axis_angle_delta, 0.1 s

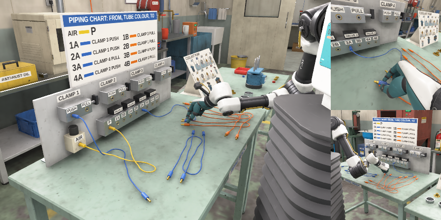R 380 -446 34, 50 8 -86, 16 -99 0, 1, tips 16 36 124, 16 57 125, 7 45 63, -10 42 56, -22 42 51. Base. Camera 486 638 528, 0 -92 -38, -100 0 1

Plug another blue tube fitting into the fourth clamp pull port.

position: 0.3 -0.9 0.9; rotation: 0.04 -0.03 -1.00 1.2; gripper: 0.0; thumb: 0.1 1.1 -0.4; index: 0.1 -1.0 -0.3; middle: 0.0 0.0 0.0; ring: 0.0 0.0 0.0; little: 0.0 0.0 0.0
base: 0.0 0.0 0.0
